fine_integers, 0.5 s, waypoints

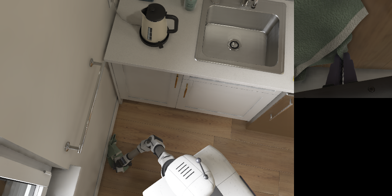R 578 267 37, 14 41 -90, -95 32 0, 5. Camera 158 211 2470, 30 -19 -94, -56 -83 -1
57812,26657,3691,-16016,22434,3639,474

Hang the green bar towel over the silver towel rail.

60939,20390,22697,-12878,22656,3488,419
